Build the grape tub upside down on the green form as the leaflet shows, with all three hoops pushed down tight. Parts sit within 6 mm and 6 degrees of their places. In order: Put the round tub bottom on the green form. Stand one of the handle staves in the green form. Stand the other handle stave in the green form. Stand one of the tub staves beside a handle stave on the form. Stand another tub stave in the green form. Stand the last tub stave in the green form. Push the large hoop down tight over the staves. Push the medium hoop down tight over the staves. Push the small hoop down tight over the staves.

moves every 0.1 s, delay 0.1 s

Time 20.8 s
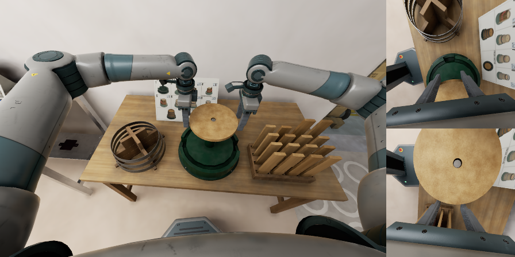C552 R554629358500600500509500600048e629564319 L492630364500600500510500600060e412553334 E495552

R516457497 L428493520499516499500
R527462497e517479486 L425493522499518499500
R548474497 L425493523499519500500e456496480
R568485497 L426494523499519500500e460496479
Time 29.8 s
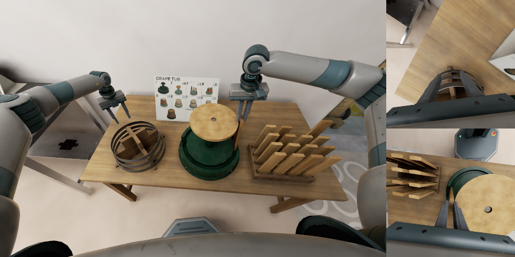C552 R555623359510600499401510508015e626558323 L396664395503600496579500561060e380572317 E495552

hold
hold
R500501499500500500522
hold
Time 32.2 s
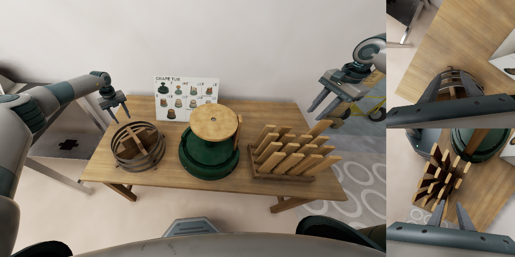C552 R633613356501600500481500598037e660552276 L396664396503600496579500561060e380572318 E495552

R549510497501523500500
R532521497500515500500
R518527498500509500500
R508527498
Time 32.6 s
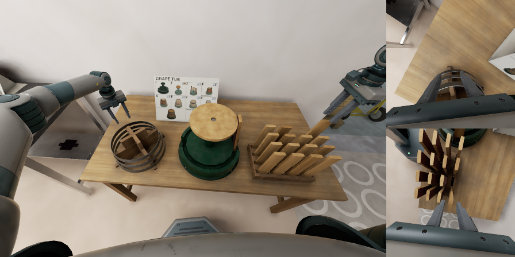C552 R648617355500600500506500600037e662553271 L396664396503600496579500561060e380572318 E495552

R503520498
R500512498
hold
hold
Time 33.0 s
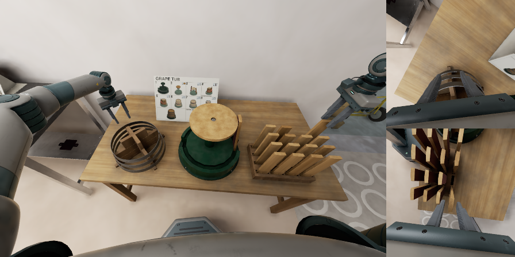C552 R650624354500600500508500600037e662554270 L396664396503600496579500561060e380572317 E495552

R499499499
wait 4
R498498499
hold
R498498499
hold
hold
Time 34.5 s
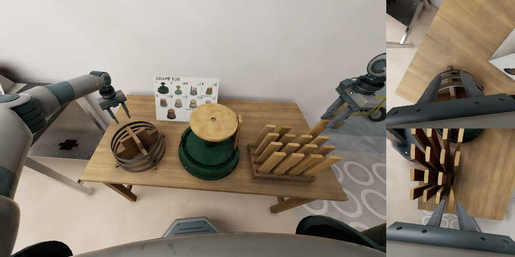C552 R649624355500600500508500600037e662554270 L396664396503600496579500561060e380572317 E495552

hold
hold
hold
R499491499
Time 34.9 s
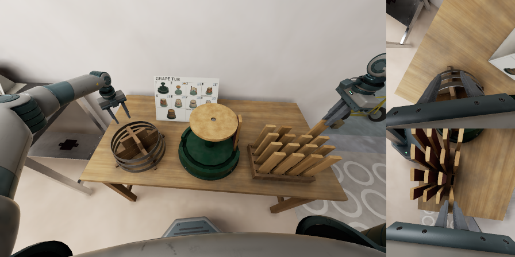C552 R649624355500600500508500600015e662554270 L396664396503600496579500561060e380572317 E495552

R499477499
R498462499
R496451500
R488452504e496490513 Le504503502
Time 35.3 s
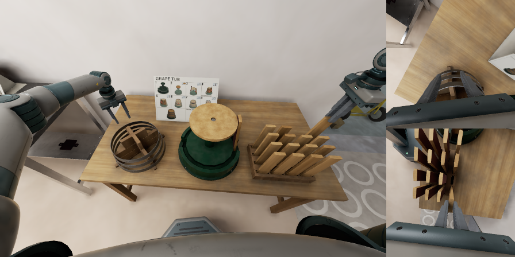C552 R649617355500600500508500600015e662553270 L396664396503600496579500561060e380572317 E495552

R475460512
R458471521500502500500
R441478529501505500500
R428484534501510500500
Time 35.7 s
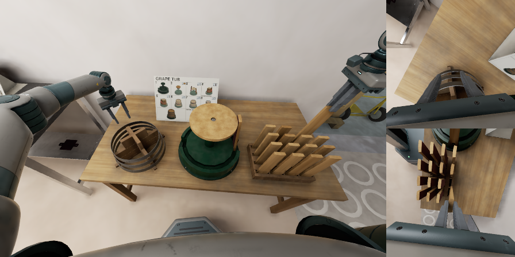C552 R641606359500600500509500600015e660551275 L396664396503600496579500561060e380572318 E495552

R419488536501514500500e471496557
R415491536501518500500
R413493536502519500500
R413494536502520500500
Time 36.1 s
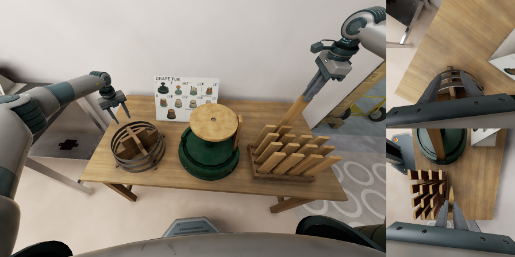C552 R616602371501600501525499597015e652550292 L396664396503600496579500561060e380572317 E495552

R413495536502520500500
R414495536502521500500e448497559
R414495537502521500500e443495558 Le505500504
R415495537502521500500e437495557
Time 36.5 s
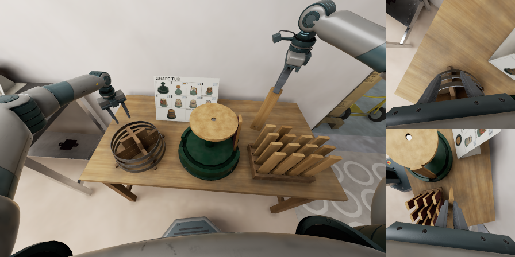C552 R589601383502600502546497589015e639549311 L396664396503600496579500561060e380572317 E495552

R414494536502521500500e433495553
R413496535503521500500e428496550
R413496534503521501500e426496545
R412495532503521501500e422496541
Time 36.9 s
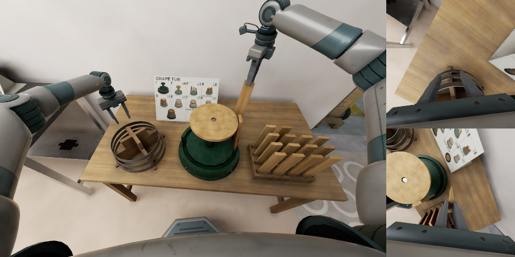C552 R562600395503600503565496576015e619547328 L396664395503600496579500561060e380571317 E495552

R411496528502521502500e419497536
R410498521502521503500e419499531
R408498513502522503500e421499524
R407498502501522504500e424499519
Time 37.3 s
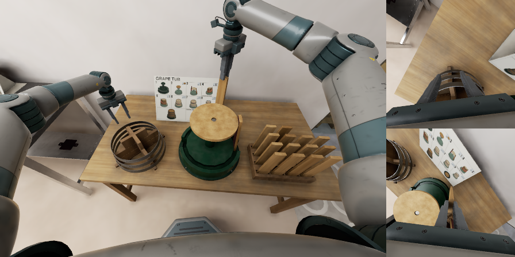C552 R534599405502600504581496558015e595546340 L396664395503600496579500561060e380571317 E495552

R408498489501523504500e432501513
R412499474500523504500e441502509
R418499460499523504500e453504505
R427499447498522504500e463506503
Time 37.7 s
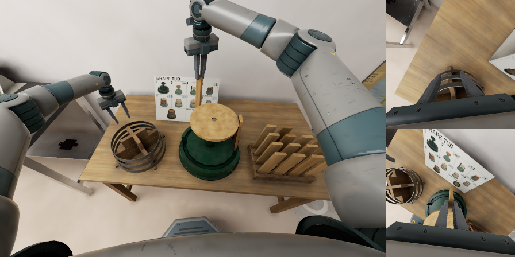C552 R505599402499600505593499536015e574545345 L397664395503600496579500561060e380571317 E495552

R438499435497522504500e474506502
R451499429497522503500
R464499429496520503500
R482501435496518502500
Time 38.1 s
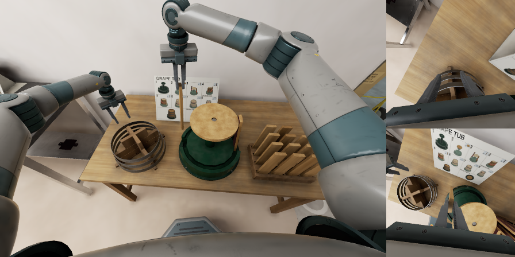C552 R485599382497600504599503512015e565547346 L397664395503600496579500561060e380571317 E495552

R502504446497516501500
R516506460497513501500
R523506474498509501500
R520505485
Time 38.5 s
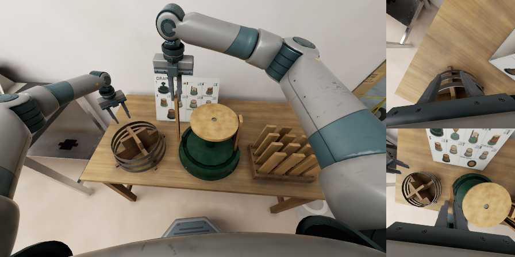C552 R484601366495600501600505495015e568550346 L397664395503600496579500561060e380571317 E495552

R514502492499503500500
hold
R503499498
hold
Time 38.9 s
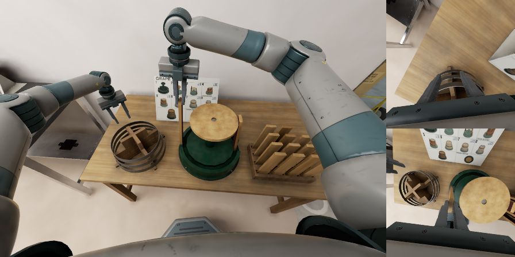C552 R488602364495600500600505492015e573551346 L396664395503600496579500561060e380572317 E495552

hold
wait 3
R503499499
R504499499
hold
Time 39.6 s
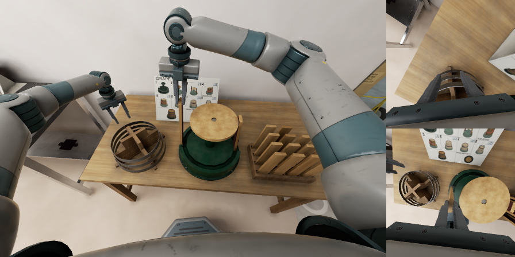C552 R488602364495600500600505492015e573551346 L397664395503600496579500561060e380572317 E495552

hold
hold
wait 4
R503506498
R504514498500500501500
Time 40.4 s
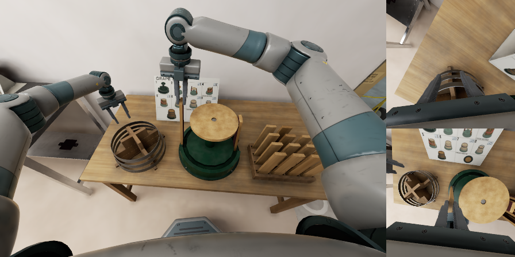C552 R489602364495600500600505492015e573552345 L397664395503600496579500561060e380571317 E495552

R507524498
R509530499500500502500e510519498
R510533499e513520497
R510533498500500502500
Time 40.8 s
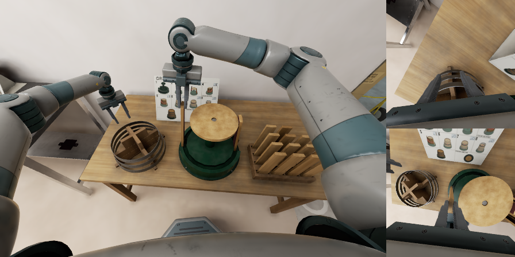C552 R490609364494600500599506492015e576556345 L397664395503600496579500561060e380572317 E495552

R511529498500500502500
R511525497500500502500
R511520498500500503500
R510515498
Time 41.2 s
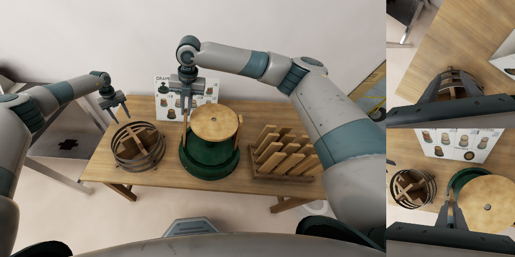C552 R493619364492600500599508492015e581562344 L397664395503600496579500561060e380571317 E495552

R507509498500500502500
hold
R502501498
hold
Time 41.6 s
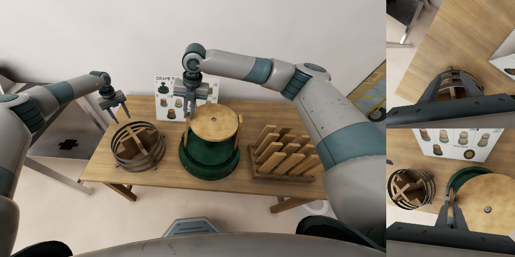C552 R495623363490599501599510492015e584565343 L396664395503600496579500561060e380571317 E495552

hold
hold
R501499499500500500522
hold
hold
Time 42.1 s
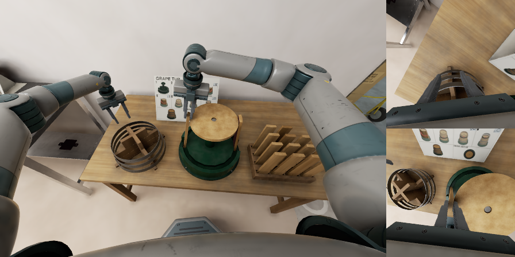C552 R495623363490599501599510492031e585565342 L396664395503600496579500561060e380571317 E495552

hold
R502493499
R504481499
R511474498500497500500
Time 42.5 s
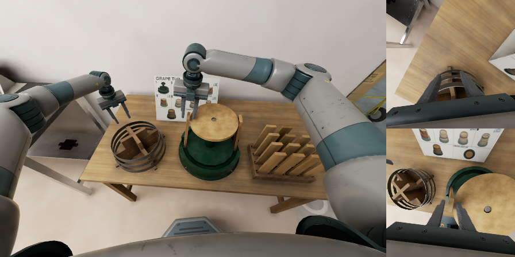C552 R495622363490599500599510492037e584565342 L396664395503600496579500561060e380572317 E495552

R521475498501492500500
R537482497502484499500
R556490497502476498500
R571496496503468498500e557493480
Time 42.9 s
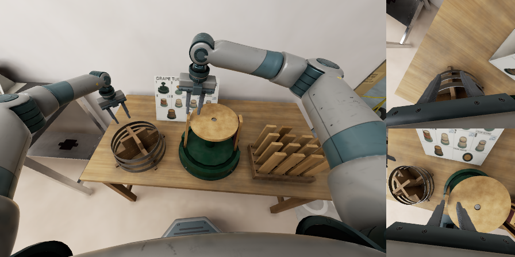C552 R503616363490600501599510503037e589561342 L397664395504600496579500561060e380572317 E495552

R582499496503463497500
R588500496503461497500
R590501496502460497500
R590502495502459497500
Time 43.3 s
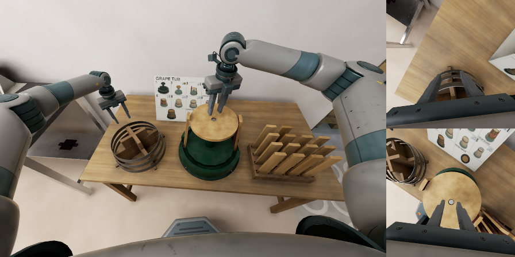C552 R528615362493600501591506541037e609559334 L396664395503600496579500561060e380572317 E495552

R591503495502459496500
R591505495502459496500
R590510495501459496500
R588515494501460496500e548499451
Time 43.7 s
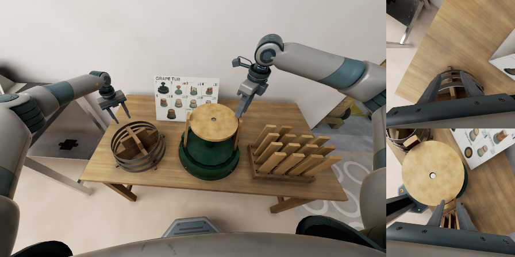C552 R556617361495600501564502577037e630559319 L396664396503600496579500561060e380572317 E495552

R585520495501461496500e543498452
R578523495501464497500
R568525496501468497500
R553528496500475498500
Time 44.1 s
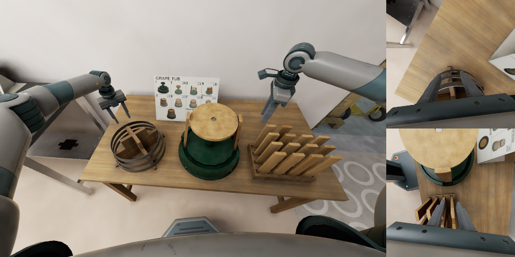C552 R583623360498600500527500596037e645558303 L396663396503600496579500561060e380571317 E495552

R535533497500483498500
R519534498
R508531499
R502522500
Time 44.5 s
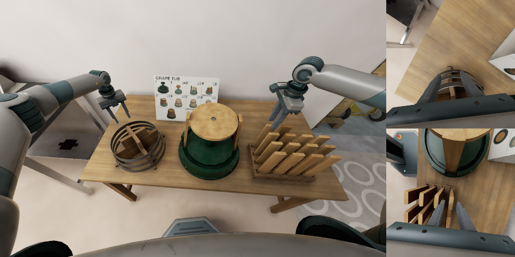C552 R594633359500600500509500600037e650561295 L396663396503600496579500561060e379571317 E495552

R500512499
hold
hold
hold
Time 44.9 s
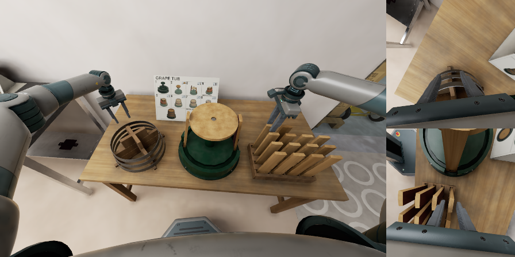C552 R594637359500600500509500600037e650563295 L396663396503600496579500561060e380571317 E495552

hold
hold
hold
R499499499
R498499499
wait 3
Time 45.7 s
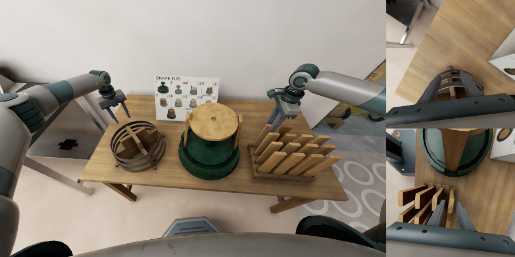C552 R594637359500600500509500600037e650563295 L396663396503600496579500561060e380571317 E495552

R499499499500499500464
hold
hold
hold
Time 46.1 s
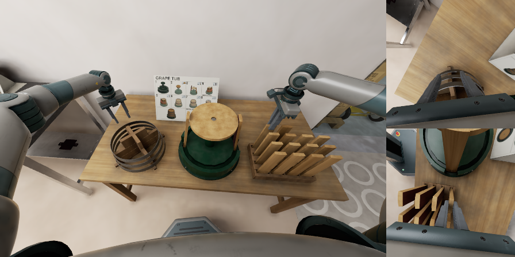C552 R594637359500600500508500600014e650563295 L396663396503600496579500561060e380571317 E495552

R500497499
R500486499
R500472499
R499458500
R497451502
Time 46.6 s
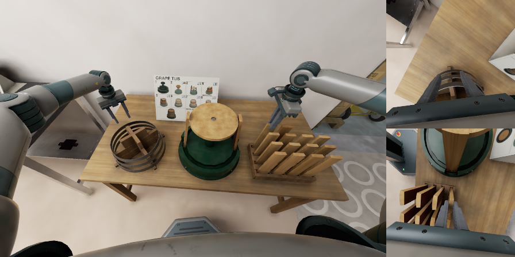C552 R594634359500600500508500600014e650562295 L396663396503600496579500561060e379571317 E495552

R490456512
R482465525500501500500e481488529
R470474540500504500500
R459478551501508499500
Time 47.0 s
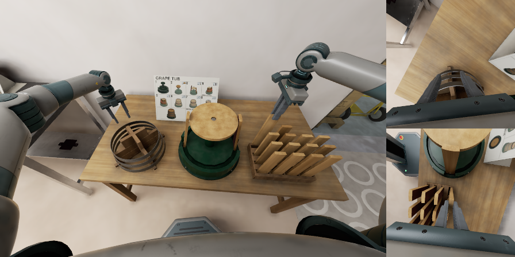C552 R592621363500600500508500600014e648558299 L396663396503600496579500561060e379571318 E495552

R447482556503517498500
R437486557504526498500
R431488555505533498500
R427489554505537499500
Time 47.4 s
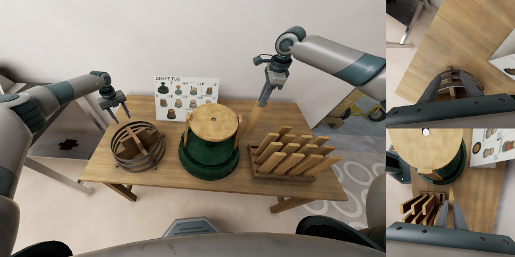C552 R577616379501600501523499597014e634557316 L396664396503600496579500561060e380572317 E495552

R424491552505539500500e424495551
R422493549504540501500
R419496543504541503500
R416498536504541504500
